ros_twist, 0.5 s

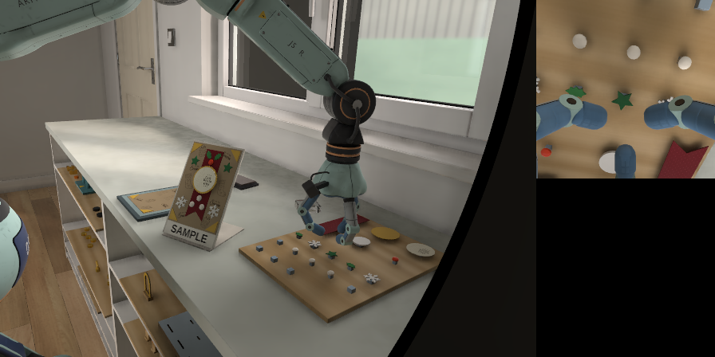R 540 -281 52, 0 0 -100, 30 96 0, 34, tips 0 -25 133, 22 12 133, -22 12 133. Base. Camera 60 -740 373, 55 78 -31, 83 -56 4

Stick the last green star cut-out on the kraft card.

twist: {linear: {x: -0.004, y: -0.007, z: -0.008}, angular: {x: 0.00, y: 0.00, z: 0.00}}
gripper: {position: 0.035}
thumb: {thumb_x: 0.000, thumb_y: 0.000, thumb_z: 0.000}
index: {index_x: 0.000, index_y: 0.000, index_z: 0.000}
middle: {middle_x: 0.000, middle_y: 0.000, middle_z: 0.000}
cmd_vel: {linear: {x: 0.000, y: 0.000}, angular: {z: 0.000}}
